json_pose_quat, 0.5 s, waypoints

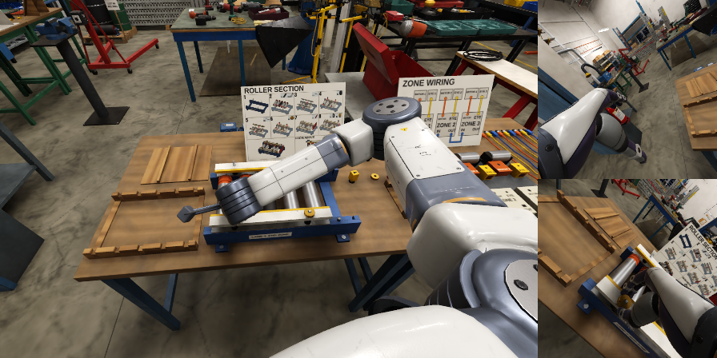R 490 -111 134, 0 0 -100, 99 -17 0, 22, tips 15 28 124, 24 64 125, 7 65 126, -10 43 56, -22 42 51. L 442 396 485, 42 0 -91, -91 0 -42, 96, tips 15 12 123, 21 -106 124, 4 -106 125, -13 -107 122, -28 -104 102. Base. Camera 122 -36 666, 61 -31 -72, -45 -89 0
{"right": {"position": [0.490, -0.111, 0.134], "rotation": [0.002, 0.764, 0.645, 0.001], "gripper": 0.022, "thumb": [0.015, 0.028, 0.124], "index": [0.024, 0.064, 0.125], "middle": [0.007, 0.065, 0.126], "ring": [-0.010, 0.043, 0.056], "little": [-0.022, 0.042, 0.051]}, "left": {"position": [0.442, 0.396, 0.485], "rotation": [0.153, -0.690, 0.691, -0.153], "gripper": 0.096, "thumb": [0.015, 0.012, 0.123], "index": [0.021, -0.106, 0.124], "middle": [0.004, -0.106, 0.125], "ring": [-0.013, -0.107, 0.122], "little": [-0.028, -0.104, 0.102]}, "base": [0.000, 0.000, 0.000]}

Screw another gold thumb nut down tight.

{"right": {"position": [0.490, -0.111, 0.133], "rotation": [0.003, 0.776, 0.631, 0.000], "gripper": 0.007, "thumb": [0.018, 0.052, 0.116], "index": [0.022, 0.052, 0.122], "middle": [0.006, 0.051, 0.120], "ring": [-0.011, 0.042, 0.056], "little": [-0.021, 0.041, 0.051]}, "left": {"position": [0.441, 0.395, 0.484], "rotation": [0.152, -0.690, 0.691, -0.152]}}
